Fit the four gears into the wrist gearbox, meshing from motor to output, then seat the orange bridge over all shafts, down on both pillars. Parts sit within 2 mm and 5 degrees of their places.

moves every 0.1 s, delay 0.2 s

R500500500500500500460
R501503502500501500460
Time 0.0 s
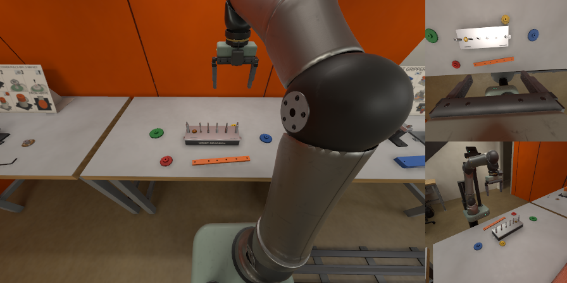C549 R520564368500600500600500501111e534525280

R502509506500502500460
R504519512500504500500
R507530519500506500500
R509539524500508500500
R510542527500509500500
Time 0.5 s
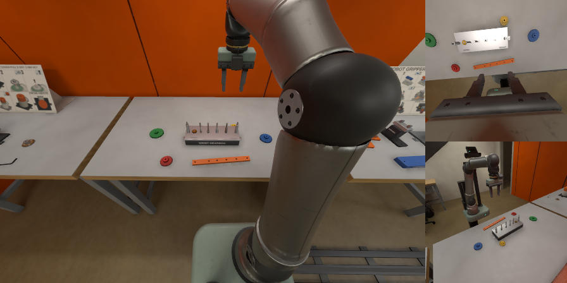C549 R521573373500600500600500496053e534526284

R510543527500509500500
R510544527501509500500
R511544527501509500500
R511543528500509500500
R510544528500509500500
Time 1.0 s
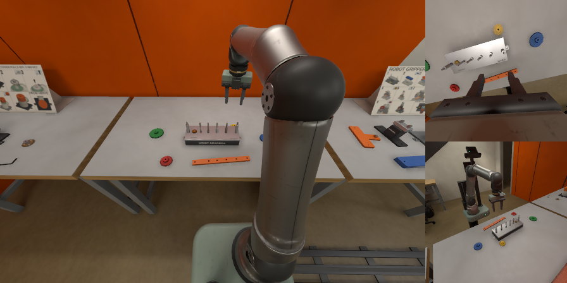C549 R527597388500600500598500478053e533531298

R510544528501509500500
R510543527501509500500
R510544528501510500500
R510544527501510500500
R510544527500509500500
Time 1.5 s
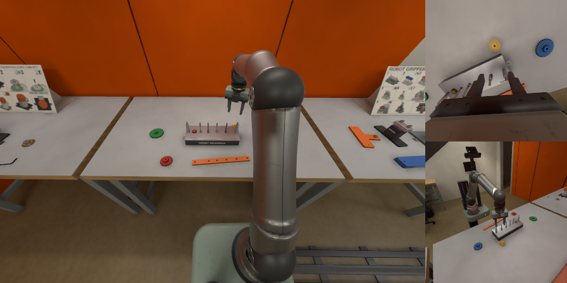C549 R533621403500600500592500461053e533542315

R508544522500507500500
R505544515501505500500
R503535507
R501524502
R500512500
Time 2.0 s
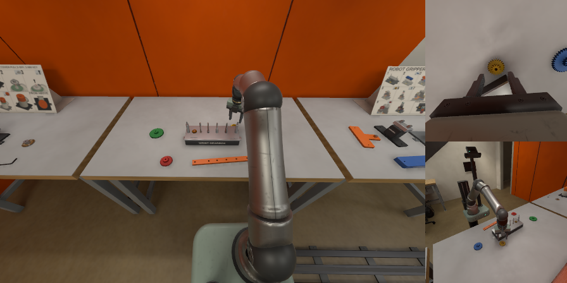C549 R537645413500600500587500450053e533555328

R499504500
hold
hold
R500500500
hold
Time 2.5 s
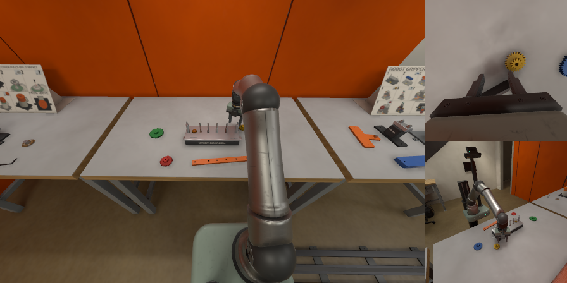C549 R536648413500600500587500451053e533556329

hold
R506500499499501501500
R514500498497501501500
R523500498496501502500
R527499498496502503500
R524499497496502502500
R516500498497501501500
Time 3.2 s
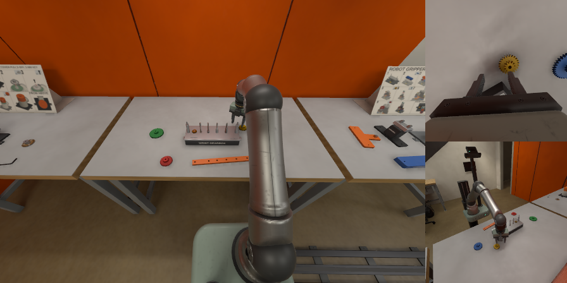C549 R544648413497600496586500449053e538557331

R508501499
hold
hold
hold
hold
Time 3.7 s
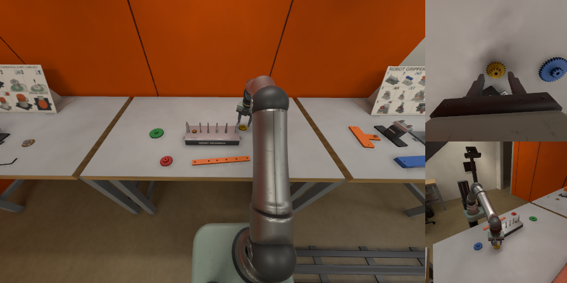C549 R550648412496600493585500448053e541559332

R500500500500504500500
R500501500500508500500
R499502501500511500500
R498503501500513500500
R499505500500513500500
R499507500500510500500
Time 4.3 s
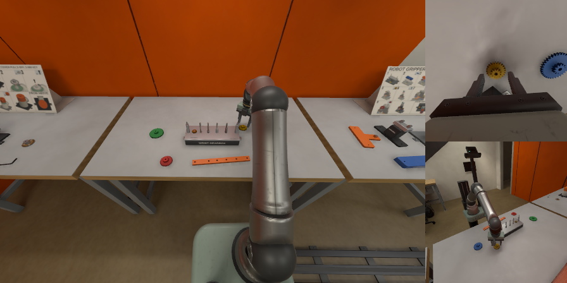C549 R550648412495600493578500437053e540559332

R499509500500505501500
R500509500500502500500
R501506500
hold
hold
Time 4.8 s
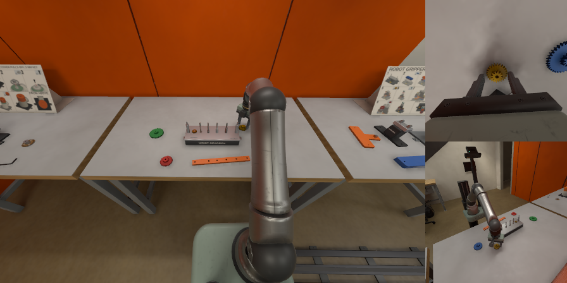C549 R549652412494600494569500428053e539560333

R500500500500500500460
R500500500500500500460
R500500500500500500465
hold
hold
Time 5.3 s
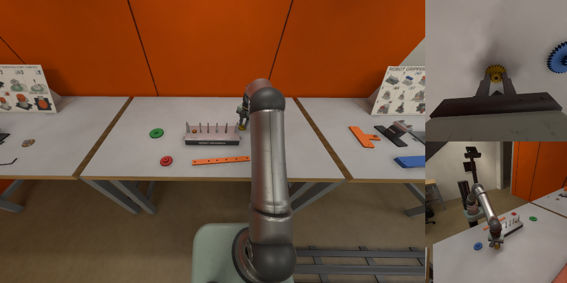C549 R549653412494600494569500428026e540560333

hold
R500493500
R499485500
R497472498
R492463497
R481461493
R469465490
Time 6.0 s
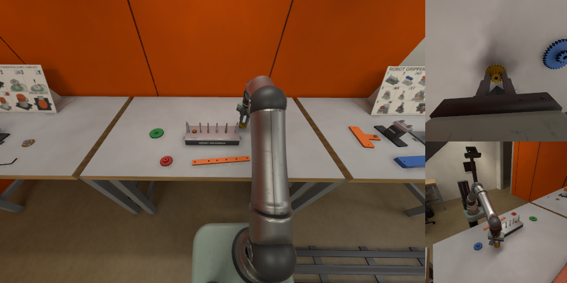C549 R548644412494600494569500428026e539556329

R461468487
R459471486
R457474485
R456478485500499501500
R454484484
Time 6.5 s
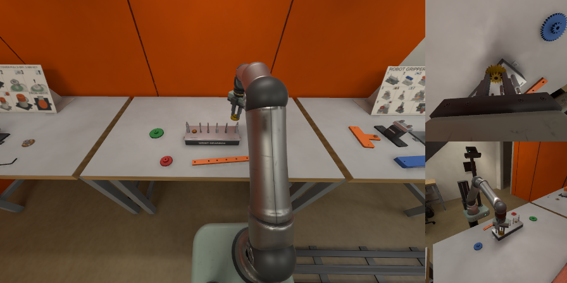C549 R530625405494600494569500428026e530546320

R452489484
R450494484
R451497484
R454498484
R458498486
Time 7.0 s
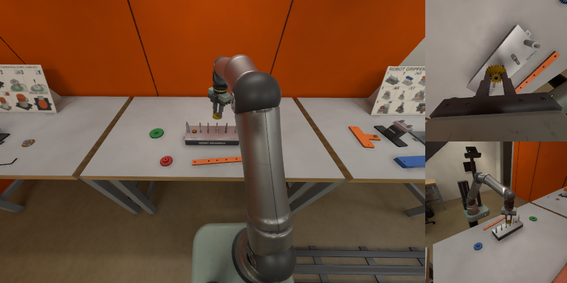C549 R503619397493600494570500428026e521542312

R470499490
R482500494
R492500497
R497500499
hold
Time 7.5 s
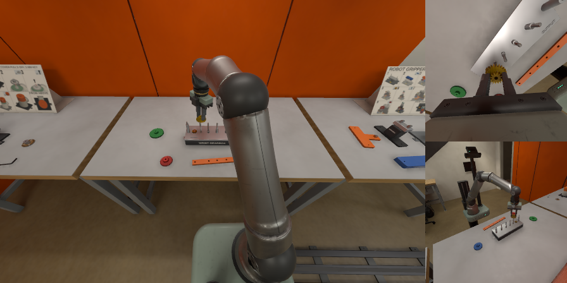C549 R486618391493600494570500428026e516541310

hold
hold
R500505500500500499500
R499510500
R499511500
R500508500
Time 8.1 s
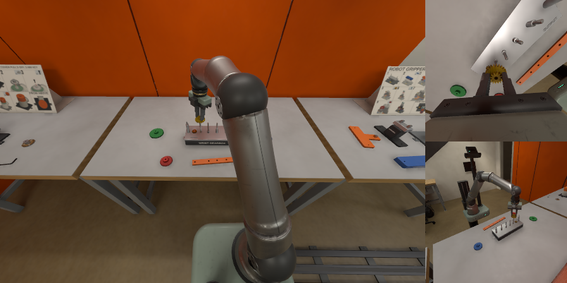C549 R486620391494600494570500428026e515541310

R500508500
R500510500499500500500
R500516500
R500522500
R500525500
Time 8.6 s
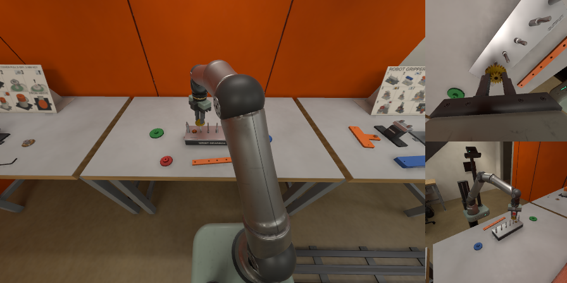C549 R486625391494600493570499428026e515543312

R500524500
R500519500
R500513500
R500509500
R500507500
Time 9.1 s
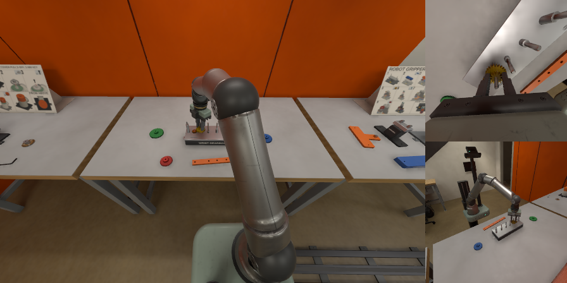C549 R486637391494600493570499428026e514545314

hold
hold
hold
R500500500500500500526
hold
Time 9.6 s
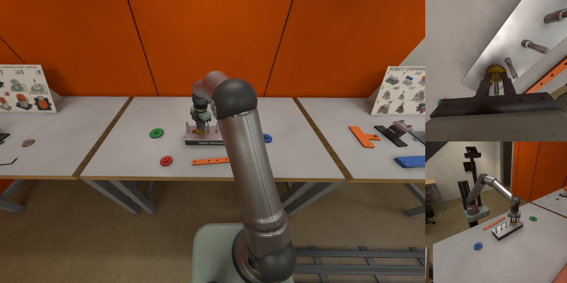C549 R486640391494600493570499428026e513546315

hold
hold
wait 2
R500494500
R500486500
R500473500
